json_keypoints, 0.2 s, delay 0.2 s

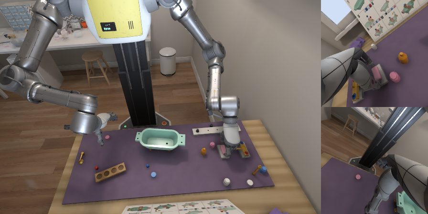R 448 -110 123, 0 0 -100, -98 20 0, 104, tips 7 -22 127, 25 124 128, 6 125 128, -11 125 125. L 551 462 40, 0 0 -100, -100 0 0, 29, tips 14 -20 134, 16 -81 135, 7 -49 68, -11 -46 61. Base. Camera 947 163 780, -69 1 -72, 6 100 -5
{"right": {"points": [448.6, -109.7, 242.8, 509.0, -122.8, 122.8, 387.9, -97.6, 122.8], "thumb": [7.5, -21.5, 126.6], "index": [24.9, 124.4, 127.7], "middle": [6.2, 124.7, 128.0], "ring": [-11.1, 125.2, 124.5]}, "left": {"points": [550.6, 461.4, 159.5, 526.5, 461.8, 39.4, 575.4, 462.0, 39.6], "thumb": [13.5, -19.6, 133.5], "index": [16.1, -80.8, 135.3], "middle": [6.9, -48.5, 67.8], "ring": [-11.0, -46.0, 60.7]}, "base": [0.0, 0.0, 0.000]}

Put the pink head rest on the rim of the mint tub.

{"right": {"points": [448.5, -109.7, 242.9, 508.9, -122.8, 122.9, 387.8, -97.5, 122.9], "thumb": [6.9, -22.6, 126.7], "middle": [6.1, 124.7, 128.0], "ring": [-11.1, 125.4, 124.4]}, "left": {"points": [549.1, 454.4, 189.0, 532.8, 454.9, 69.0, 566.1, 454.9, 69.1], "thumb": [13.5, -31.4, 131.8], "index": [17.2, -69.0, 133.4], "middle": [6.9, -48.0, 68.2], "ring": [-10.9, -46.4, 60.2]}, "base": [0.1, -0.1, 0.000]}
